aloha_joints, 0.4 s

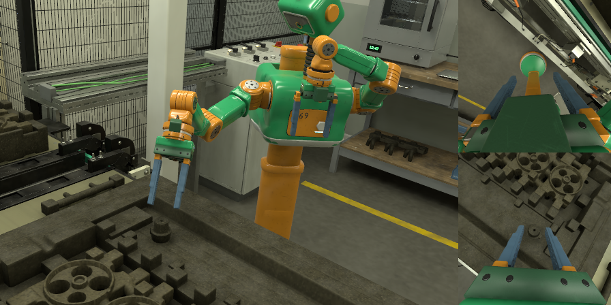R joints 68 41 -5 60 28 -94 174, 519 -428 138, 56 -15 -81, -23 -97 2, 46. L joints 123 -5 -75 74 -60 109 -91, 276 -48 220, 0 0 -100, 0 -100 0, 80. Torso joints 774. Camera 1383 -434 653, -90 14 -41, 11 99 9
[2.143, -0.088, -1.302, 1.293, -1.053, 1.894, -1.593, 1.00, 1.191, 0.710, -0.081, 1.047, 0.485, -1.645, 3.030, 0.57, 0.774]

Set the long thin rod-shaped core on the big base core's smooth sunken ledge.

[2.143, -0.089, -1.302, 1.292, -1.053, 1.894, -1.594, 1.00, 1.014, 0.806, 0.100, 1.330, 0.414, -1.806, 3.036, 0.57, 0.774]
